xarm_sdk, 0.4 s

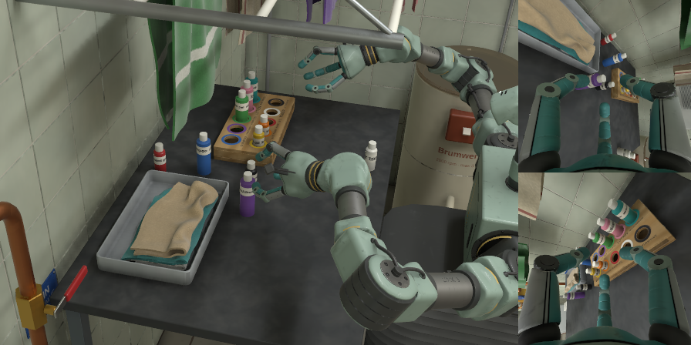R 540 -383 154, 89 25 -39, -38 -10 -92, 51, tips 0 -33 147, 29 16 147, -29 17 147. L 538 82 158, 76 -48 -43, 36 -23 90, 52, tips 0 34 147, 29 -17 146, -30 -17 146. Base. Camera 270 1289 1027, 19 -80 -57, -97 -25 3
right.set_servo_cartesian([540.1, -382.7, 154.1, -113.0, 0.4, -74.5])
right.set_gripper_position(305)
right.move_thumb(0.0, -33.4, 146.8)
right.move_index(29.2, 16.4, 147.0)
right.move_middle(-29.1, 16.8, 147.2)
left.set_servo_cartesian([537.7, 81.6, 158.3, 115.6, 0.0, 57.5])
left.set_gripper_position(312)
left.move_thumb(0.0, 34.1, 146.9)
left.move_index(29.2, -16.9, 146.4)
left.move_middle(-29.8, -17.2, 146.4)
base.move(0.0, 0.0, 0.0)

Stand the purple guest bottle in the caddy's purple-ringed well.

right.set_servo_cartesian([539.9, -382.5, 154.3, -113.0, 0.4, -74.4])
right.move_thumb(0.0, -33.7, 146.8)
right.move_index(28.6, 16.7, 146.9)
right.move_middle(-29.2, 17.0, 147.1)
left.set_servo_cartesian([566.0, 49.1, 148.0, 112.4, 0.1, 53.3])
left.set_gripper_position(313)
left.move_thumb(0.0, 33.8, 146.9)
left.move_index(29.4, -17.2, 146.5)
left.move_middle(-29.8, -17.3, 146.3)
base.move(-0.2, 0.2, 0.0)
